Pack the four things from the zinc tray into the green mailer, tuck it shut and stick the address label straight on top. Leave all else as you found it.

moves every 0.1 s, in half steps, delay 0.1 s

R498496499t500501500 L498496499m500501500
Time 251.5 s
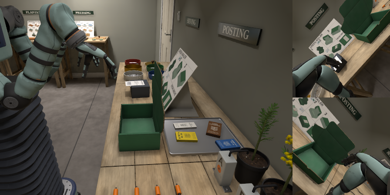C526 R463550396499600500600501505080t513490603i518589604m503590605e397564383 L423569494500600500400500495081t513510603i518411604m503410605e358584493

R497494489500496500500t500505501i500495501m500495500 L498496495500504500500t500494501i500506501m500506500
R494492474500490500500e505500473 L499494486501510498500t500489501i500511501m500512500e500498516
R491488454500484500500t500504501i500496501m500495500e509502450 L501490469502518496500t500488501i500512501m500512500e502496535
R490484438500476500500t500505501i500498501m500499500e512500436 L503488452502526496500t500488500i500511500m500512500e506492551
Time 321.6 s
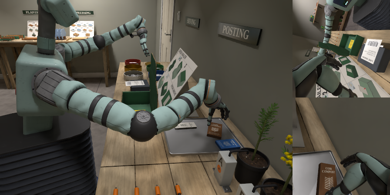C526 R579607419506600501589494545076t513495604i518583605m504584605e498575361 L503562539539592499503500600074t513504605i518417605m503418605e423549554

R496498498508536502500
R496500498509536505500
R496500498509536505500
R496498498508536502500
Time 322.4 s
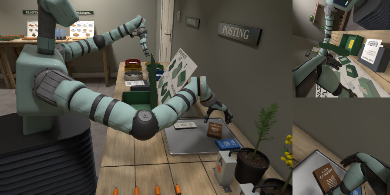C526 R579608419505599511599496490076t513495604i518583605m504584605e499576364 L503562539539592499503500600074t513504605i518417605m503418605e423549554

R499500497508536502500
R496512498507530504500
R494534499505520503500
R495544497502510501500
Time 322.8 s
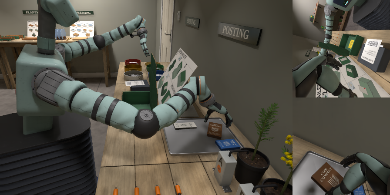C526 R579611419506599516594500467076t513495604i518584605m504584605e500577367 L503562539539592499503500600074t513504605i518417605m503418605e423549554

R497536496500504500500
R496522498
R496506500
hold
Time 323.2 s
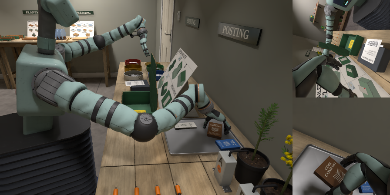C526 R578618418506599516593500463076t513495604i518583605m504584605e499581368 L503562539539592499503500600074t513504605i518417605m503418605e423549554

hold
Rt500506500i500495500m500495500
Rt500512500i500490500m500489500
Rt500512500i500489500m500488500
Rt500503500i500494500m500493500
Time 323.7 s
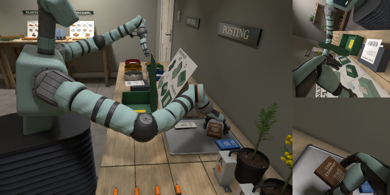C526 R578618418506599516593500464064t513501605i518578606m504578605e499581368 L503562539539592499503500600074t513504605i518417605m503418605e423549554

Rt500506500i500497500m500498500
Rt501516499i500493500m500497499
Rt501526497i500487499m500494499
Rt501525496i500485499m500492499
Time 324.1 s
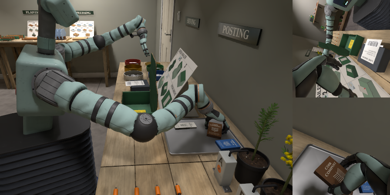C526 R578618418506599516593500464053t513507604i518573606m504573605e499581368 L503562539539592499503500600074t513504605i518417605m503418605e423549554

R498492499t502526496i499483498m500489499
R498482499t502525496
R498464499
R497438501
